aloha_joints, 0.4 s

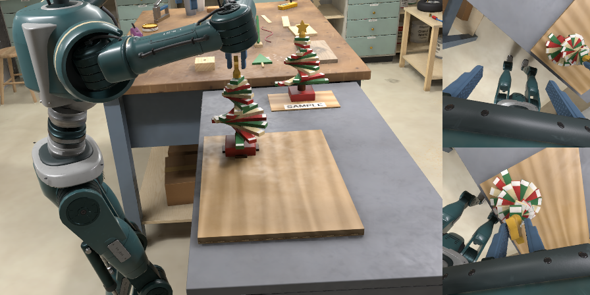R joints 105 35 -90 100 -76 96 14, 443 -124 290, -1 0 -100, 79 -61 0, 28. L joints 113 30 -75 95 -66 114 -107, 402 111 430, 0 0 -100, 0 -100 0, 110. Torso joints 460. Base. Camera -139 -1273 708, 36 81 -47, 90 -44 -7
[1.976, 0.518, -1.303, 1.651, -1.148, 1.984, -1.868, 1.00, 1.826, 0.605, -1.570, 1.754, -1.332, 1.679, 0.250, 0.26, 0.460, 0.000, 0.000, 0.000]

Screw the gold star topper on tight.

[1.976, 0.518, -1.303, 1.652, -1.147, 1.984, -1.868, 1.00, 1.854, 0.598, -1.552, 1.735, -1.303, 1.712, 0.253, 0.29, 0.461, 0.000, 0.000, 0.000]
